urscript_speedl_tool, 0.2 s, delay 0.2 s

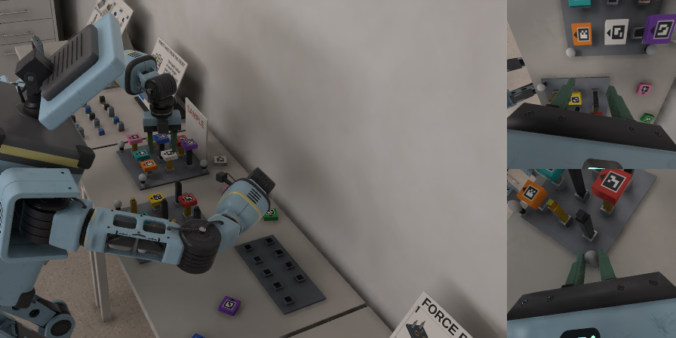R -48 1057 1315, -55 82 17, 29 0 96, 24. L -226 952 1545, 0 100 -1, 97 0 23, 58. Base. Camera 1114, 3 55 84, 100 -6 0

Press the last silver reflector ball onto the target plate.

speedl(in_tool([-0.006, 0.000, 0.009, 0.00, 0.00, 0.00]), a=5) # right
rq_move(212) # right
speedl(in_tool([0.000, 0.000, 0.000, 0.00, 0.00, 0.00]), a=5) # left
rq_move(120) # left
set_base([0.000, 0.000, 0.00])
